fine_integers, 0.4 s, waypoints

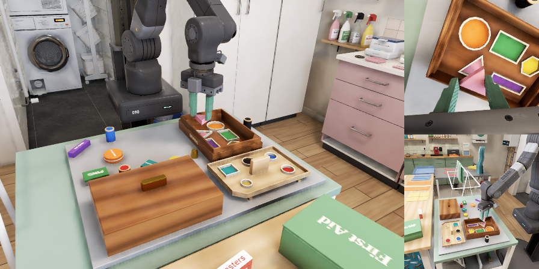R 513 42 86, 0 0 -100, 86 51 0, 39. Base. Camera 1202 -292 435, -79 39 -48, 43 90 2
51269,4230,8590,15486,27287,-51,3926,0,0,0

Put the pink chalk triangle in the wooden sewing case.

51256,4206,8136,15475,27292,-9,3320,-8,24,-1
